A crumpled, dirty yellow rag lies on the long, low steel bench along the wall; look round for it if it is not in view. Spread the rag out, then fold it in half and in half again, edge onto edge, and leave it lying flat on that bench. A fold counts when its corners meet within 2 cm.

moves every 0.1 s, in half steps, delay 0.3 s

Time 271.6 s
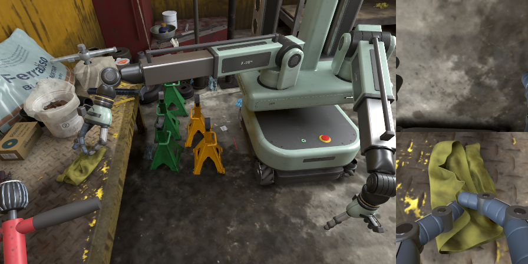C543 R406635379471567432409502541027t500494644i512504643m488572647e448595429 L624707349500600500400500492126t500575645i512426647m488426647e630638372

Rm500493502
Rm500493502
Rm500493502
Rm500493502
Rm500493502
Rm500493501
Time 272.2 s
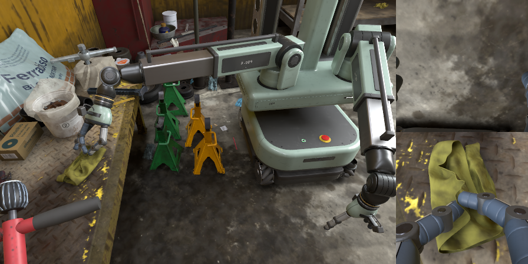C543 R406635379471567432409502541025t500494644i512504643m488566648e448595429 L624707349500600500400500492126t500575645i512426647m488426647e630638372

Rm500493501
Rm500493501
Rm500493501
Rm500493501
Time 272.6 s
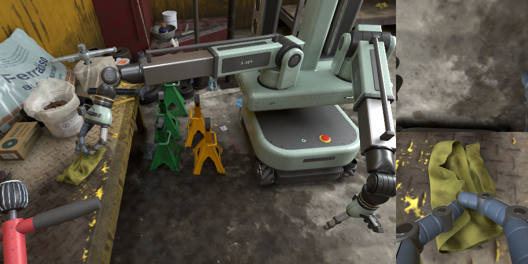C543 R406635379471567432409502541021t500494644i512504643m488558650e448595429 L624707349500600500400500492126t500575645i512426647m488426647e630638372

Rm500493501
Rm500493500
Rm500493500
R496498507498502492500m500493500
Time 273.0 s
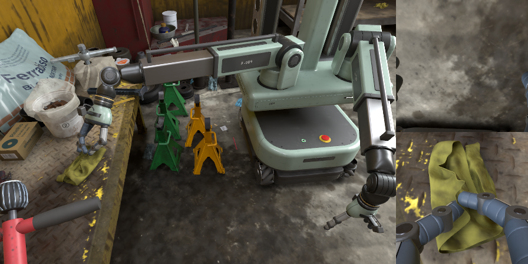C543 R406635379471567432409502541017t500494644i512504643m488551651e448595429 L624707349500600500400500492126t500575645i512426647m488426647e630638372

R488502521493508480500m500493500
R484504528492510474500m500493500
R487504522m500493500
R492502514498500492500m500493499
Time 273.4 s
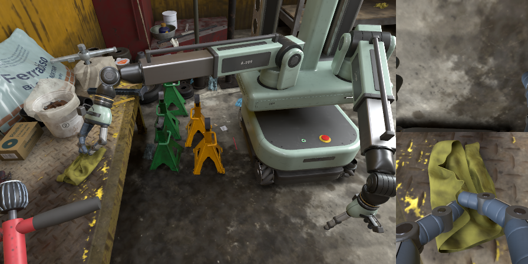C543 R406635380472567431409504541013t500494644i512504643m488543651e447595429 L624707349500600500400500492126t500575645i512426647m488426647e630638372

R493504508m500493499
R494504506502496501500
R495504504501496503500m500496500
R495504504502496504500
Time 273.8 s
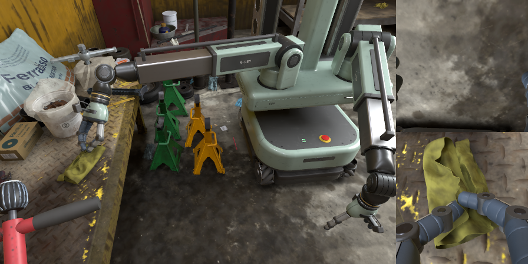C543 R404636383476567430411514544008t500494644i512504643m488534651e443596433 L624707349500600500400500492126t500575645i512426647m488426647e630638372

R495504504502496504500
R495504504502496504500
R495504504502494504500
R495504504501494505500
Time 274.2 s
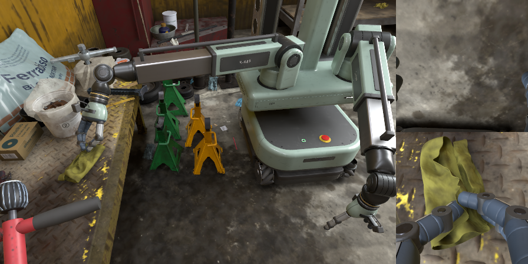C543 R402636384476567430410512542006t500494644i512504643m488528650e441596434 L624707349500600500400500492126t500575645i512426647m488426647e630638372

R495504504501494505500
R495504504501494505500
R495504504503496506500
R496504502505496512500
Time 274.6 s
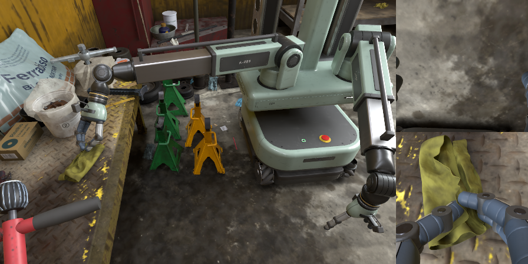C543 R402637384477567430408509539004t500494644i512504643m488525649e440596434 L624707349500600500400500492126t500575645i512426647m488426647e630638372

R500506500509498519500
R504508498514498527500
R506508497517498531500
R506508497517496531500
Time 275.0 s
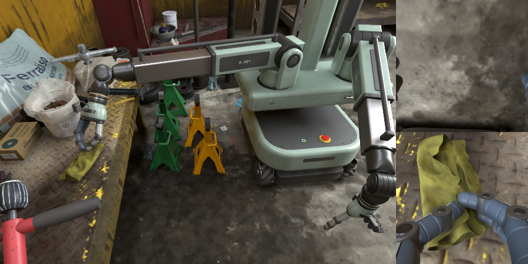C543 R401637385475567430407504537004t500494644i512504643m488525649e440597435 L624707349500600500400500492126t500575645i512426647m488426647e630638372

R505506499514498524500
R503504499510498518500
hold
Rm500502500
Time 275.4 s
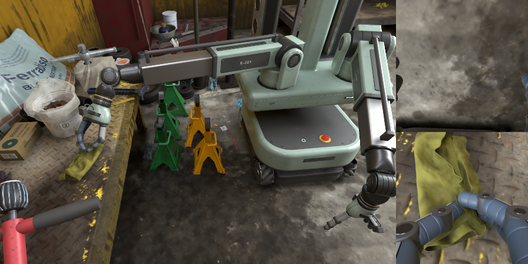C543 R401638385465568436407485535005t500494644i512504643m488526650e446597432 L624707349500600500400500492126t500575645i512426647m488426647e630638372

R501500498m500503500
hold
hold
Rm500502501
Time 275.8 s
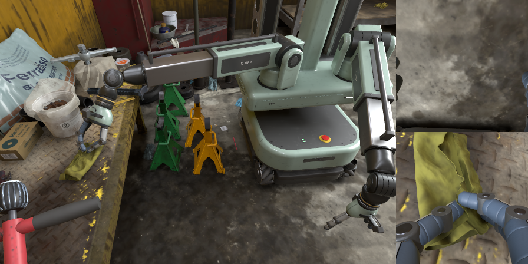C543 R401639385461568438408479534006t500494644i512504643m488529650e449598431 L624707349500600500400500492126t500575645i512426647m488426647e630638372

Rm500502501
Rt500499501i500504502m500499500
Ri500504501m500506500
Ri500505502
Ri500505501m500507500
Ri500505501m500503499
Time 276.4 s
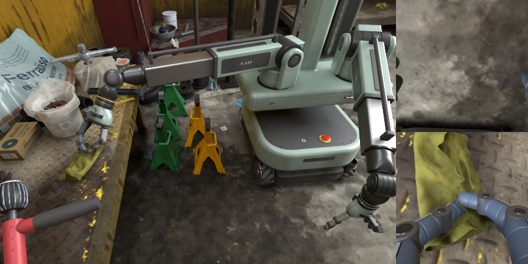C543 R401639385461568438408479534007t500494644i512505644m488531651e449598431 L624707349500600500400500492126t500575645i512426647m488426647e630638372

Ri500505501m500503499
Ri500505501m500503499
Ri500505501m500503499
Ri500505501m500503499
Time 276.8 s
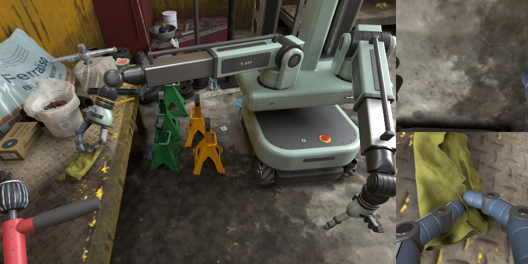C543 R401639385461568438408479534013t500494644i512510645m488537650e449598431 L624707349500600500400500492126t500575645i512426647m488426647e630638372

Ri500505501m500503499
Ri500505501m500503499
Ri500505500
Ri500505500m500503498
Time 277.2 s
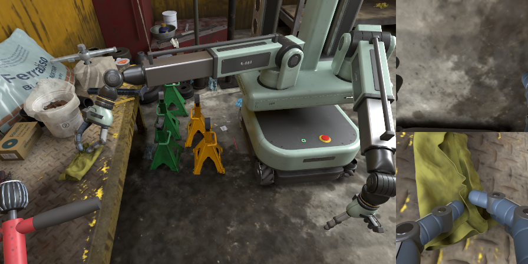C543 R401639385461568438408479534017t500494644i512516646m488540649e449598431 L624707349500600500400500492126t500575645i512426647m488426647e630638372

Ri500505500
Ri500505500
Ri500505500
Ri500505500
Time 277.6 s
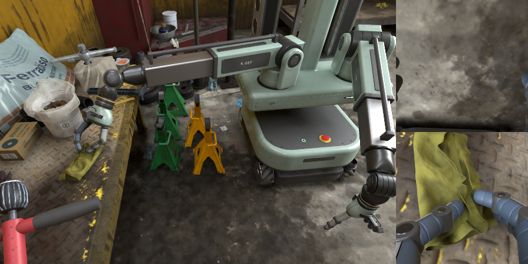C543 R401639385461568438408479534022t500494644i512521647m488543648e449598431 L624707349500600500400500492126t500575645i512426647m488426647e630638372

R501498498503496506500i500506500
R501498498510490515500i500506500
R501496498514484520500i500506500
R501496498516482523500i500506500
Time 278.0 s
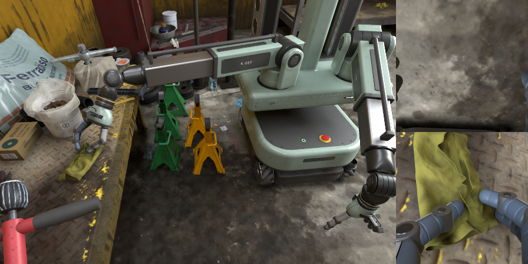C543 R401639385461568438408479534025t500494644i512527647m488545647e449598431 L624707349500600500400500492126t500575645i512426647m488426647e630638372

R501496498517482526500i500506500
R503496499517482526500i500506500
R503496499514486520500i500505500
Ri500505500
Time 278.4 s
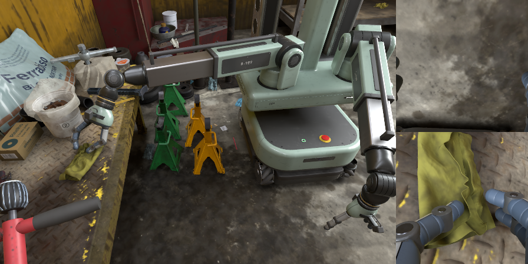C543 R401639385459568439409468525029t500494644i512534647m488545647e450598430 L624707349500600500400500492126t500575645i512426647m488426647e630638372

hold
hold
hold
R501488498499504497500
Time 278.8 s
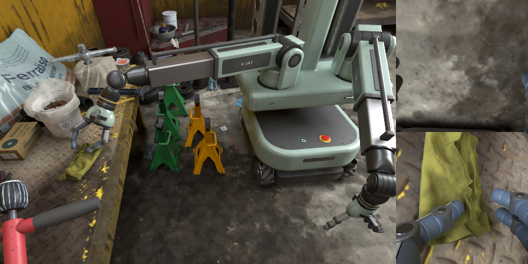C543 R402638385456568441412456515032t500493644i512540647m488545647e452598429 L624707349500600500400500492126t500575645i512426647m488426647e630638372

R502478497496508495500
R505468496493516489500
R507464495491526483500
R509462493489534480500
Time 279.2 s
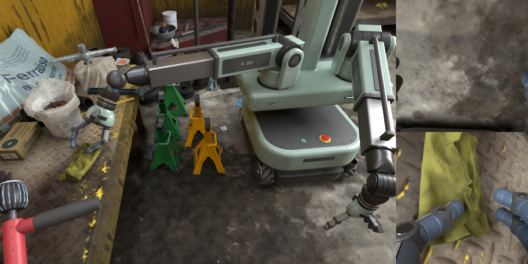C543 R402638385456568442412456515033t500493645i512542647m488545647e452597429 L624707349500600500400500492126t500575645i512426647m488426647e630638372

R510462492488536477500
R513466489487538479500
R516470484486538480500
R520474482487538483500
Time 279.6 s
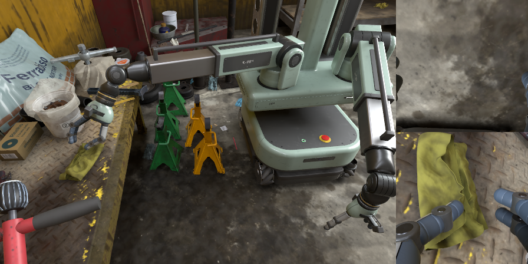C543 R403632384454570445411466531033t500493645i512542647m488545647e454592427 L624707349500600500400500492126t500575645i512426647m488426647e630638372

R519474479487538483500
R519472479487538483500
R519474479486536485500
R515482486490526489500
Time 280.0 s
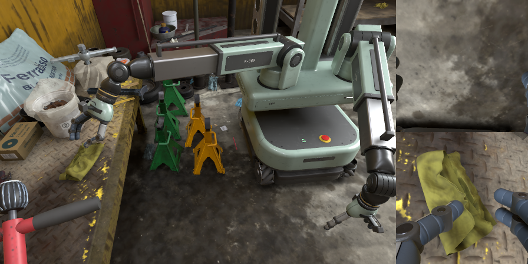C543 R405628381451571450417479552033t500493645i512542647m488545647e457588422 L624707349500600500400500492126t500575645i512426647m488426647e630638372

R510488492494514494500
R504494498
hold
hold
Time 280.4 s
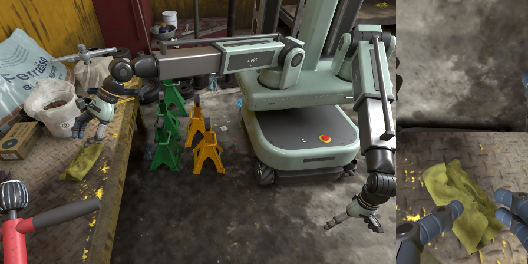C543 R408625378448572454427490567033t500493645i512542647m488545647e462584418 L624707349500600500400500492126t500575645i512426647m488426647e630638372

R498500492501514503500t500486501i500494500m500494500
R496500484503528506500t500484501i500488500m500488500
R494502475504540509500m500488500
R493500473504542509500t500493500i500488500m500488500
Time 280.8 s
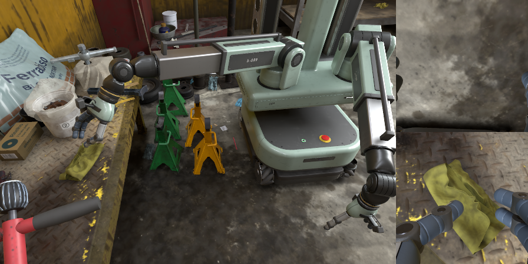C543 R408624378447572455428491569034t500493645i512542647m488545647e462584417 L624707349500600500400500492126t500575645i512426647m488426647e630638372

R493500473504544509500m500488500
R493500473503544511500i500494500m500489500
R493502473503544511500i500495500m500495500
R493502473503542511500t500501499i500498499m500500499
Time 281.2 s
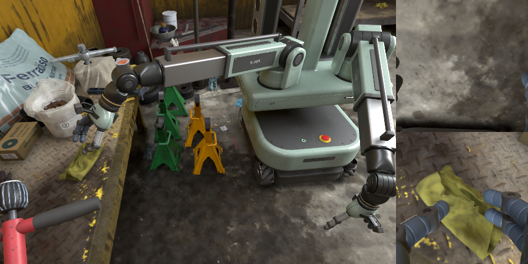C543 R406625375436570469445486582036t500477646i512529647m488531647e466585408 L624707349500600500400500492126t500575645i512426647m488426647e630638372

R493502473506542510500t500500499i500497500m500498500
R493500473506544510500t500499500m500498500
R491500472506544510500t500499500i500499500
R493502473503542511500
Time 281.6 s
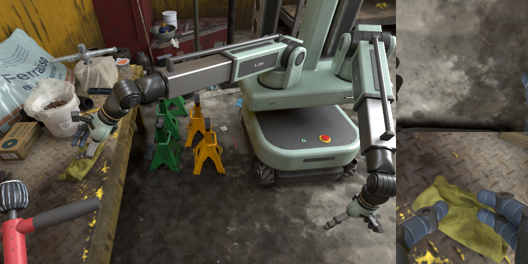C543 R405626371427567487468482593030t500477645i512524647m488525646e469587395 L624707349500600500400500492126t500575645i512426647m488426647e630638372

R493510480502530508500
R493520489
R494526494
R493528496
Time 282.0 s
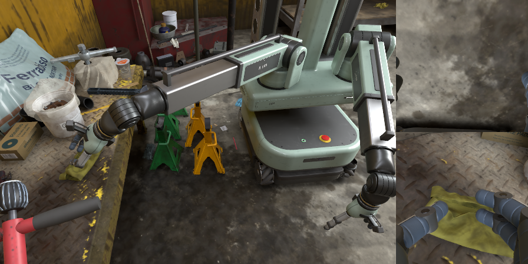C543 R403626367423563507492479597029t500476645i512522647m488522647e469590380 L624707349500600500400500492126t500575645i512426647m488426647e630638372

R495528497
R494526499
R494524499
R494522499
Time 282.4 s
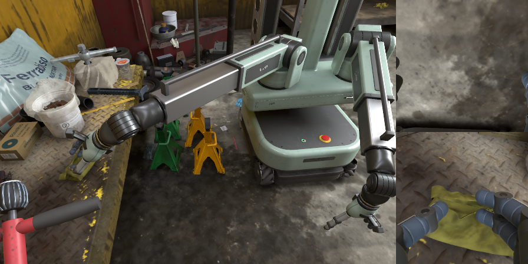C543 R402631366422562511497478598029t500476645i512522647m488522647e468594376 L624707349500600500400500492126t500575645i512426647m488426647e630638372

R495518497503500499500
R497514498
R498510499
R498508499
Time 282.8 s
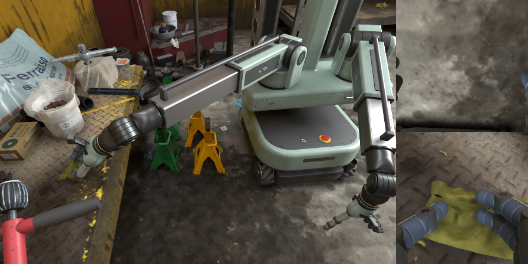C543 R401635365422562511497478598029t500476645i512522647m488522647e467598375 L624707349500600500400500492126t500575645i512426647m488426647e630638372

hold
hold
hold
R500498504497498501500t500493501i500507500m500507500
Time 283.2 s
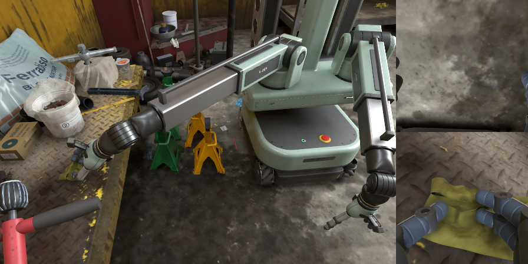C543 R400638365422562512497477597029t500476645i512522647m488522647e466600375 L624707349500600500400500492126t500575645i512426647m488426647e630638372

R500498507495498501500t500479500i500518500m500519500
R498498511493496500500t500465499i500527500m500527500
R499498509494496499500t500465497
R499502509494496499500t500471496
R499504509495496497500t500482496
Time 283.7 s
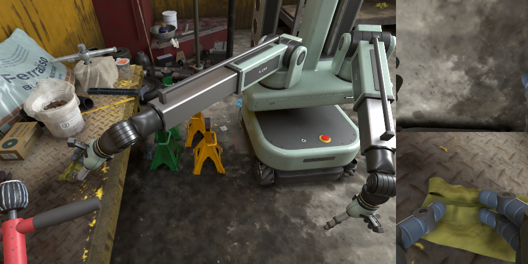C543 R400638366422562511496478598040t500471645i512528647m488528647e466600376 L624707349500600500400500492126t500575645i512426647m488426647e630638372

R499504509495498497500t500490498
R498502508496498495500t500497500
R498500508498498496500t500502502
R499500509498498496500t500506502
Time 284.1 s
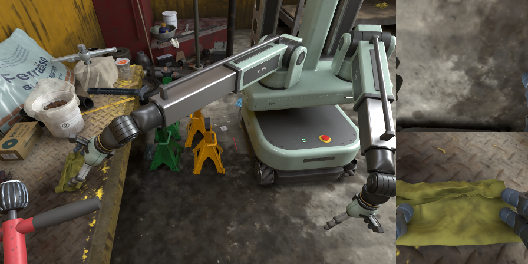C543 R400637367422562506494483598096t500436642i512550647m488549647e466600380 L624707349500600500400500492126t500575645i512426647m488426647e630638372

R498500511498498496500t500513503i500498500m500498500
R498500511t500519503i500494500m500494500
R498500511498498496500t500522502i500490500m500489500
R498498511t500519501i500489500m500489500
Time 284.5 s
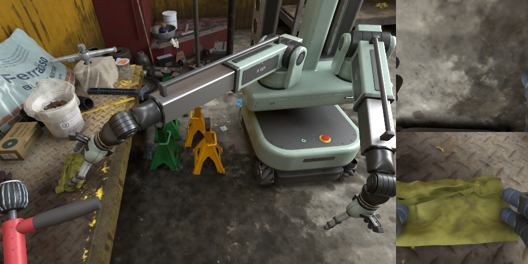C543 R400638368423564503492486599098t500435643i512550647m488550647e466599382 L624707349500600500400500492126t500575645i512426647m488426647e630638372

R498498511499500497500t500511500i500493500m500493500
R499498509499500497500t500504500
R499498509498500496500m500498500
R499496509t500503499i500495499m500495499
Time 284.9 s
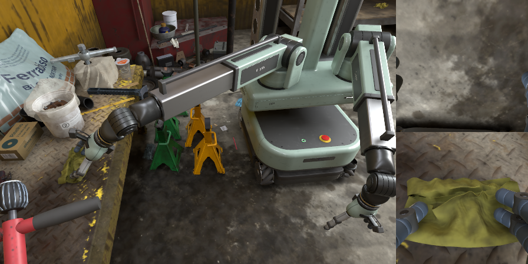C543 R399638370425566501491488599068t500457646i512542647m488541647e465598385 L624707349500600500400500492126t500575645i512426647m488426647e630638372

R499496509498498496500i500496500m500496500
Rt500502500
R500498504t500501500i500498500m500498500
Ri500498500m500498500
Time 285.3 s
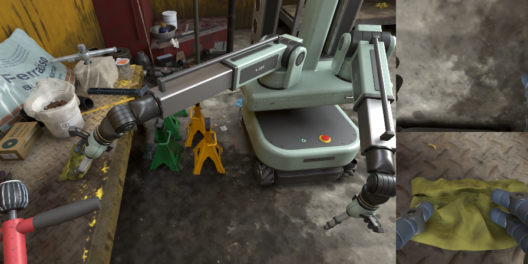C543 R399638372426567501491489599060t500461646i512538647m488537646e464598386 L624707349500600500400500492126t500575645i512426647m488426647e630638372

hold
hold
Rm500499500
hold
